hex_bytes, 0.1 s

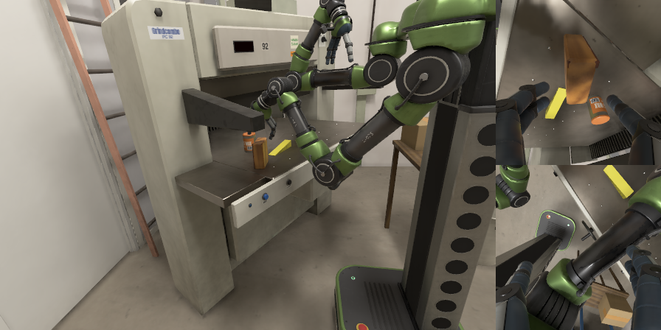R 378 -6 1069, -1 100 -1, -23 0 97, 126, tips 0 -75 146, 12 74 147, -12 74 147. L 28 256 1025, -7 91 42, -95 -19 24, 80, tips 0 49 146, 12 -48 147, -12 -48 147. Camera 1314, -4 36 93, 99 11 0

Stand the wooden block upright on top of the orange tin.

80080080080080080000080080080080080080080080080080B7FE8508008008005F08007EB80080081C80080081C800
